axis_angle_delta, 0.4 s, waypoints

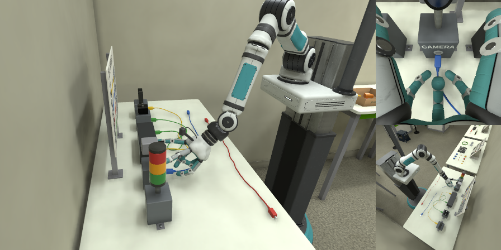R 682 271 57, 71 0 -71, -57 -59 -57, 97, tips 0 -125 122, 111 -36 130, 14 19 147, 12 -17 93, -23 -8 147. Base. Camera 838 958 597, -23 -86 -46, -97 24 5

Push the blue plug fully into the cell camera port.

position: 0.5 0.0 -0.4; rotation: 0.92 -0.32 0.22 0.1; gripper: 9.7; thumb: 0.0 0.0 0.0; index: 0.0 0.0 0.0; middle: 0.0 0.0 0.0; ring: 0.0 0.0 0.0; little: 0.0 0.0 0.0
base: 0.0 0.0 0.0
